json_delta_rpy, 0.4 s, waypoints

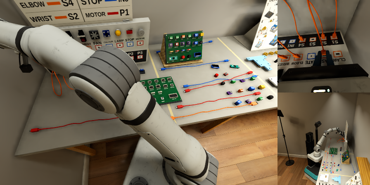R 258 717 158, 53 32 -79, -52 86 0, 15. Base. Head 21 56. Camera -10 176 498, 52 20 -83, 36 -93 0

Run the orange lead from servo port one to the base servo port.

{"arm": {"position": {"x": 4.8, "y": 3.6, "z": -2.0}, "grip": 0.00}, "base": {"forward": 0.1, "left": 0.0, "turn_left": 0.0}, "head": {"pan": -0.1, "tilt": 0.0}}
